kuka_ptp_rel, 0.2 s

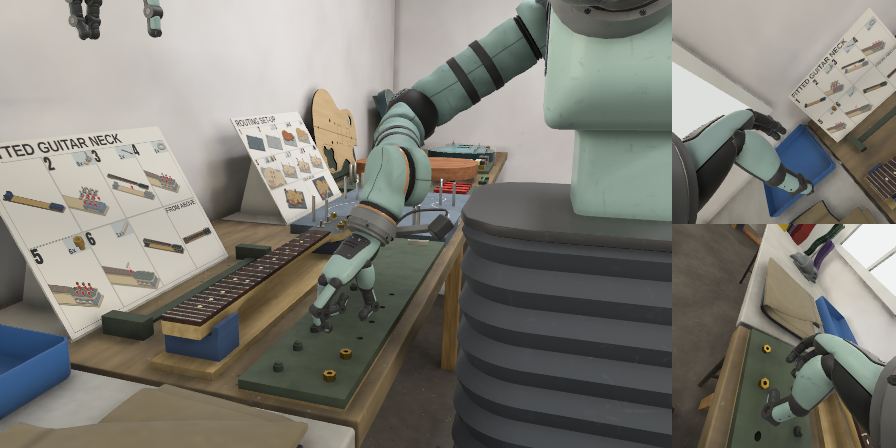R joints 59 8 -90 95 43 -66 73, 280 163 40, 0 0 -100, 50 86 0, 28, tips 13 11 91, 13 67 92, 6 36 63. L joints 78 76 -55 110 101 -94 82, 501 256 389, 0 0 -100, -100 0 0, 70, tips 12 2 105, 18 -80 105, 3 -81 105. Torso joints 385. Base. Camera 77 774 329, 32 -92 -24, -94 -33 0

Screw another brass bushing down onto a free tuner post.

R: PTP_REL {A1 -0.01, A2 0.18, A3 0.00, A4 0.14, A5 -0.02, A6 0.05, A7 -0.04}
R: GRIP(28.4)
R: SET_thumb({thumb_x 0.1, thumb_y -1.2, thumb_z 0.6})
R: SET_index({index_x 0.0, index_y 1.2, index_z 0.5})
